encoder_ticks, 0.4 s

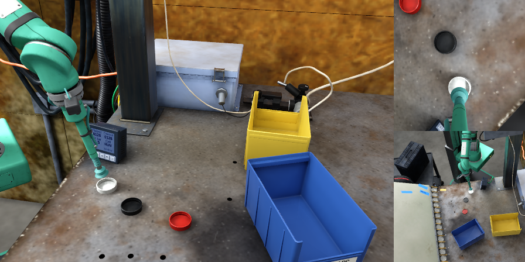R joints 61 -12 29 108 -155 -54 35, 306 -366 940, 19 -7 -98, -98 -2 -19, 40. Torso joints 505. Camera 90 -1052 1473, 50 70 -51, 82 -58 1
2747,1916,2377,3277,284,1434,2447,40,505

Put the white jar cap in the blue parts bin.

2739,2003,2374,3219,280,1386,2485,0,505
